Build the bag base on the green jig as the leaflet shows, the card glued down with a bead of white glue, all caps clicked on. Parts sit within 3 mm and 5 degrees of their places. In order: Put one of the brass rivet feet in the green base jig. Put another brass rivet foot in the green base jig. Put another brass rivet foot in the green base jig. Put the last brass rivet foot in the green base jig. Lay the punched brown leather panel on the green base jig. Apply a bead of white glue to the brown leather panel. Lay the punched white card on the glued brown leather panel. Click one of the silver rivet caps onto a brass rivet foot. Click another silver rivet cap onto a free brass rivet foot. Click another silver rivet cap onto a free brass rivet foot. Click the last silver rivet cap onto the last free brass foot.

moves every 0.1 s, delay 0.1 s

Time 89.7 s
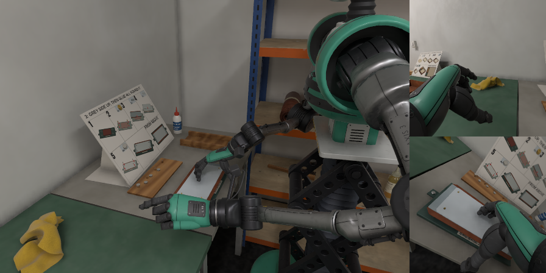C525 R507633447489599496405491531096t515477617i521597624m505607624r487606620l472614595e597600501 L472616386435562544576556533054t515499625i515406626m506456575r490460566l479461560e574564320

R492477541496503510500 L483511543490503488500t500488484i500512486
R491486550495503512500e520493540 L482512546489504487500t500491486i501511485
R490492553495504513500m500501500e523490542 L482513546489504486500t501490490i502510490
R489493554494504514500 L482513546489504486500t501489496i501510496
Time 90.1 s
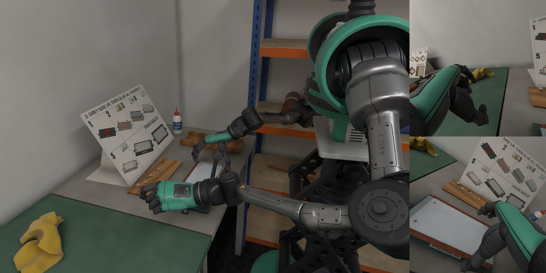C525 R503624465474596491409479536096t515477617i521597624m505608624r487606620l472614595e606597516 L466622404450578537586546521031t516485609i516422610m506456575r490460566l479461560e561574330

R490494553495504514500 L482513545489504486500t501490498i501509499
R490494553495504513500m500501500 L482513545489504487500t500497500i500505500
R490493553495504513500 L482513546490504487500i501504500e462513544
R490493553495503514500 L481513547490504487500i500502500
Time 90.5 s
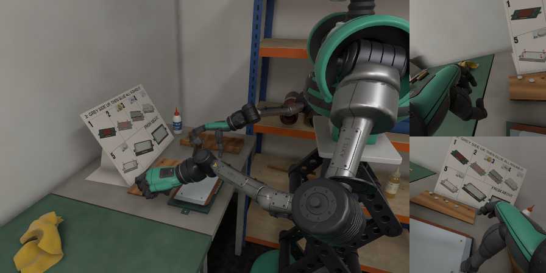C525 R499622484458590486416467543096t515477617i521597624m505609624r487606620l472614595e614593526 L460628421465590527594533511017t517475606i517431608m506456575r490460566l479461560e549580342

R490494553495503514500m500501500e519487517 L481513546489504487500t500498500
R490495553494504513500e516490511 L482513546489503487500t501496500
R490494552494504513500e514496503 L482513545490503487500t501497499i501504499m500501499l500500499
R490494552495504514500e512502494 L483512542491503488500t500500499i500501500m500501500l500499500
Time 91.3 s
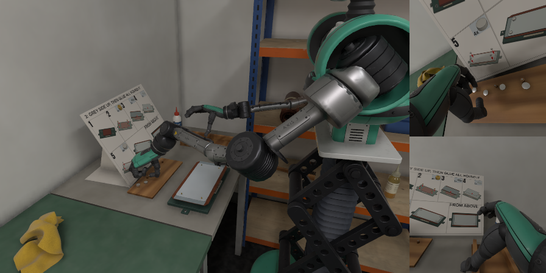C525 R490615531424562480440444558096t515477617i521597624m504610624r487606620l472614595e625591527 L448639456500600500600500496013t517473606i518433608m506457574r490460566l479461560e526578390

R497498515499502504500
R498498505 Ll500500499
hold
hold
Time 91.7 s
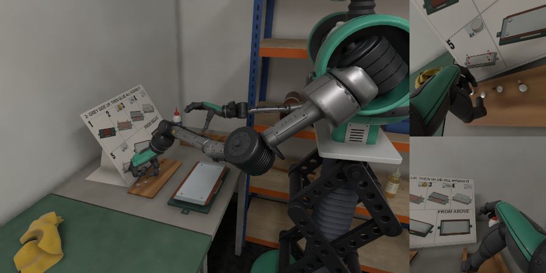C525 R489615537421558481444442559096t515477617i521597624m504611624r487606620l472614595e624593525 L448639456501600500600499496013t517473606i518433608m506457574r490460566l479461560e526577390

hold
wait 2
R501500499
hold
hold
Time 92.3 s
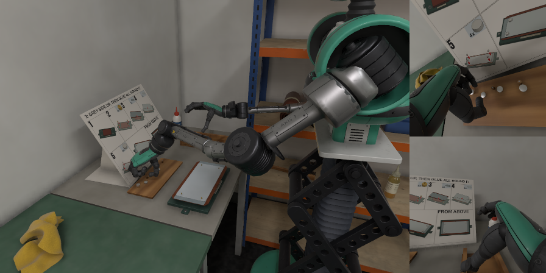C525 R489615537420558481444442560096t515477617i521597624m504611624r487606620l472614595e624593524 L448639456500600500600500496013t517473606i518433608m506457574r490460566l479461559e526578390

L500506499
L500512499
L500514499
L500511500
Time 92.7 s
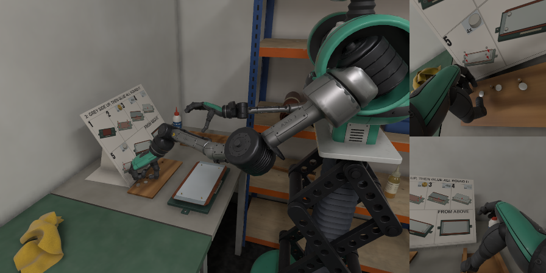C525 R489615537420558481444442560096t515477617i521597624m504611624r487606620l472614595e624593524 L448643456500600500600500496013t517473606i518433608m506457574r490460566l479461559e527578391

L500508500
L500506500
hold
hold
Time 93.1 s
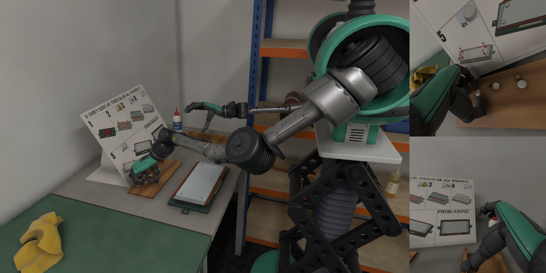C525 R489615537420558481444442560096t515477617i521597624m504611624r487606620l472614595e624593524 L448646456500600500600500496013t517473606i518433608m506457574r490460566l479461559e527578392

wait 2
Lt500498500i500503500
Lt500495500i500505500
hold
Li500505500
Li500505500
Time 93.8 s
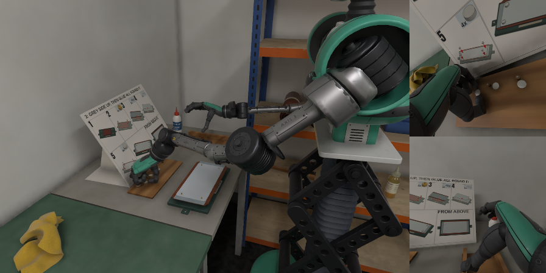C525 R489615537420558481444442560096t515477617i521597624m504611624r487606620l472614595e624593524 L448646456500600500600500496006t517468606i518438608m507457574r490460566l479461559e527578392

Lt500499500i500505500
Lt500498500i500505500
Lt500497500i500505500
Lt500500499i500501499
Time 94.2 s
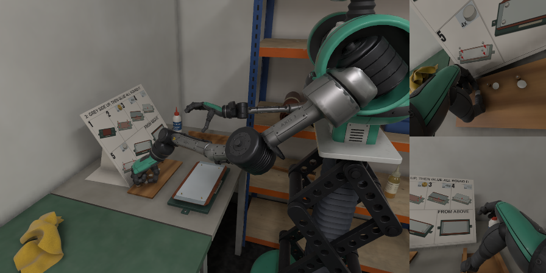C525 R489615537420558481444442560096t515477617i521597624m504611624r487606620l472614595e624593524 L448646456500600500600500496003t517467606i518442608m507457574r490460566l479461559e527578392

Lt501497498i501503497m500500498r500500498l500500498
L500499500m500500497r500500497l501500497
L500491500t501496498i501504498m500500497
L502482498m500500497r500500497l501499497
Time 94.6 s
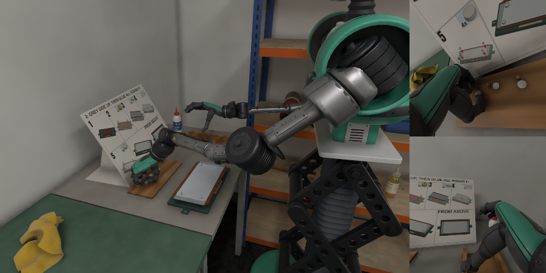C525 R489615537420558481444442560096t515477617i521597624m504611624r487606620l472614595e624593524 L448646456500600500600500496002t518467606i519442608m507457572r490460564l479461557e527578392

L513480491t500498499i500504499m500500497r500500497
L525484483m500500497
R500499499 L535490477m500500497r499499498l500499499e513511458
L540494474500500500500t500497498i501504498l500499499e516509455
